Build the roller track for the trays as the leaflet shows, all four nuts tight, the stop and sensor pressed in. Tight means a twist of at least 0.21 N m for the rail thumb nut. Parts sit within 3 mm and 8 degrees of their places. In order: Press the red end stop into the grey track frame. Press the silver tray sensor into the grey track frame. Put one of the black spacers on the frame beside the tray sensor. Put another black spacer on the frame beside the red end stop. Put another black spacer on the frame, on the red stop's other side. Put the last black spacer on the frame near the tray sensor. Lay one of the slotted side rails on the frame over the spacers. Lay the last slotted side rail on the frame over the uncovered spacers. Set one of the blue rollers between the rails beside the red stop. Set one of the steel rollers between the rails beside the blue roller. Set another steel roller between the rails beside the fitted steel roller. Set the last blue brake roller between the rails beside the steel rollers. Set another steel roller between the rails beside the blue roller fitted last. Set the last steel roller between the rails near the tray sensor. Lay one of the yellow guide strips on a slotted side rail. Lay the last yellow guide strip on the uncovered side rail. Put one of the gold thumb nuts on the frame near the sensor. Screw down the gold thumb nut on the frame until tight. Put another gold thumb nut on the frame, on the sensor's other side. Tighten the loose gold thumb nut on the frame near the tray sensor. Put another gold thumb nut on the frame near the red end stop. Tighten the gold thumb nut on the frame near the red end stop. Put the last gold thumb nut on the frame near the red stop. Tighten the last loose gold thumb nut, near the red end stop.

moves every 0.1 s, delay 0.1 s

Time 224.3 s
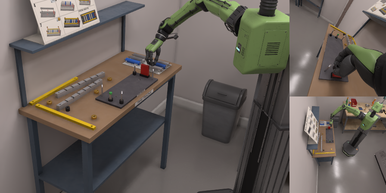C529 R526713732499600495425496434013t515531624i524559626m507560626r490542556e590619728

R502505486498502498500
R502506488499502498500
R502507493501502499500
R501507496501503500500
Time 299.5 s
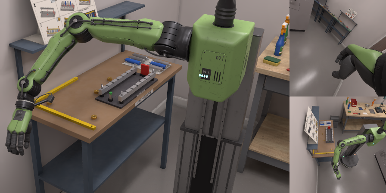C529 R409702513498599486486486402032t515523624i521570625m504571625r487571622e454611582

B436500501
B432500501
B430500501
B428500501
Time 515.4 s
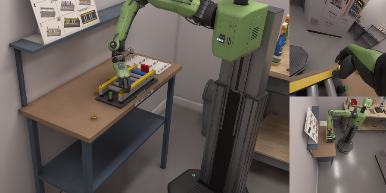C529 R489718659505600498527497404030t516525624i524569625m507572626r490540566e505611710

R475500489505519509500
R483500486506518508500
R499499486503511504500
R513499489500501501500
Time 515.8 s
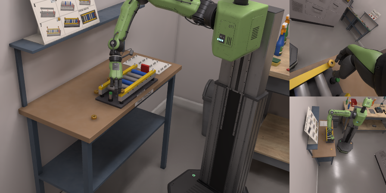C529 R480718655496600506502506400029t515525624i524569625m506569625r490540566e504609708

R523500497497490497500
R528501505495483493500
R526501511495481491500
R517500514496483492500t508507499
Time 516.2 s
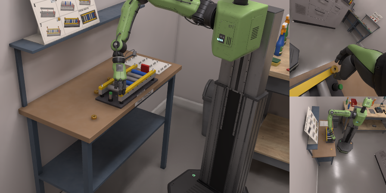C529 R489719654501600500518500402035t511519625i524569625m506569625r490540566e504610709

R501499513
R488500510500500499500t500501500
R477500504502509503500
R472499496503516507500
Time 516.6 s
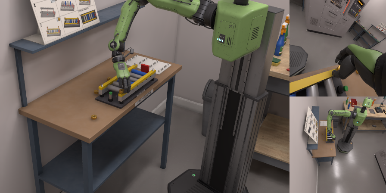C529 R489719659505600498527497404030t516525624i524569625m507572626r490540566e504611710

R475499488505519509500
R482500485505518508500
R498500486503510504500
R513500489501501501500
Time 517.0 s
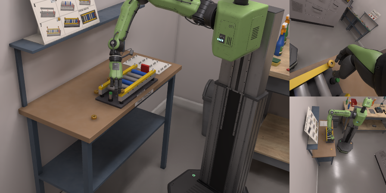C529 R479718655495600505502505400029t515525624i524569625m506569625r490540566e504609708

R524500497497491497500
R528500505495483493500
R526501512495481491500
R520500516496483491500t509505500
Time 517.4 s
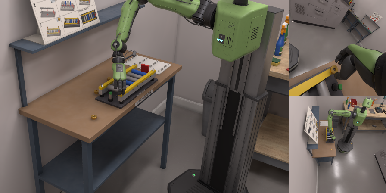C529 R488719654500600500519500402035t506519624i524569625m506569625r490540566e504610709

R504498514t507506499
R490499511500499499500t502501500
R490500506
R495501502
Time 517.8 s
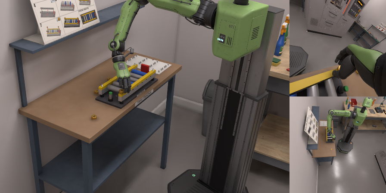C529 R489718659506600498529496404030t516525624i524569625m507571626r490540566e504611710

Rt499500500
hold
R495500500500502501500m499496499
R484501498502508505500
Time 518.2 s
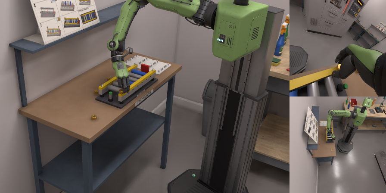C529 R489718659506600498529496404030t515525624i524569625m507572626r490540566e504612710

R474501495503515509500t500496500i500504500m499499499
R475500489505519509500
R482499487505517508500i499499499
R500499492501505503500i499499500m500502500
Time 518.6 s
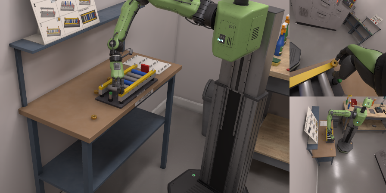C529 R480718657497600503508504400036t515521624i524573625m506571625r490540566e504610709

R514500500497493498500
R517500504497489496500
R512501503498492497500
R505500501499496498500
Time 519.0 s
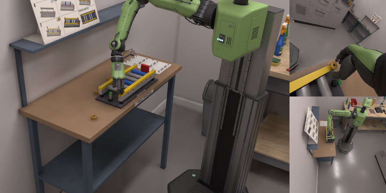C529 R485718656498600501515501401037t515521624i523573625m506573625r490540566e505610710

Ri501500500
hold
R501500500
hold
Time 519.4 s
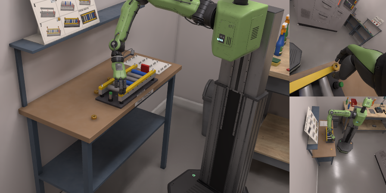C529 R485719656499600500517500402037t515521624i524573625m506573625r490540566e505611710

hold
hold
hold
R501499500502488502500
R502498500503477503500
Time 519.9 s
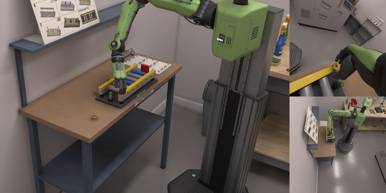C529 R486719656499600500519500402037t515521624i524573625m506573625r490540566e504610708

R503499498504473504500
R503501497504476504500t500504500i500496500m500497500
R502501498502485502500i500495500m500496500
Rt500504500i500495500m500496500
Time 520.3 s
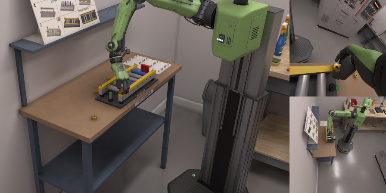C529 R486719656493600504553508415033t515523624i524571625m506571625r490540566e500606697

R501500501t500501500i500495500m500496500
Rt500499500i500495500m500496500
Ri500495500m500496500
Ri500495500m500496500
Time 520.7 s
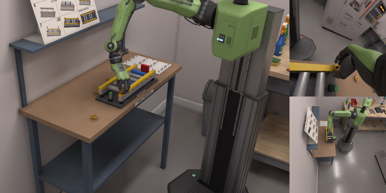C529 R487719656493600504554507416026t515524624i524564625m506566625r490540566e500606697

Ri500495500m500496500
Ri499500500m500496500
Rt500501500i499499500m500501500
Rt501514498i498492498m500495498r500500499
Rt502524493i498487495m500490495r500500497
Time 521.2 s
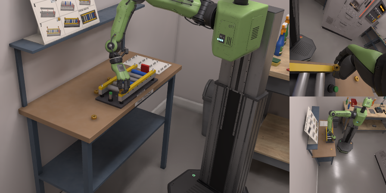C529 R487718656493600504554507416024t515523624i524562626m506563625r490540566e500606697

R500500500500501500500t502520494i498488496m500491496
R500500500499508500500t502523492i498487495m499490495r500500497
R499500500498516499500t502526491i498485495m499488495r500500497
R500501500498520498500t503527491
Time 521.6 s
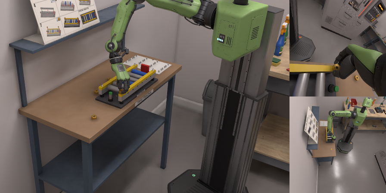C529 R487719656493600504547506412019t514526624i524560625m506562624r490540562e501607701

R500501500497521497500m500488495r500500497
R499501500497520496500
R499501500497520495500t508530489i496486494m499486494r500501497
R499501499497519495500t510533487i496484493m498483492
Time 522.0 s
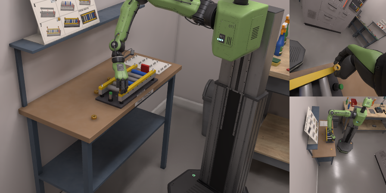C529 R487719656499600501519501402018t510527623i525558625m507563625r490540559e505611710

R498501500497519494500t512537484i496482492m498482491
R498501500498519492500r500501499
R498501499498519491500t512536484
R497500499499519491500r500501499
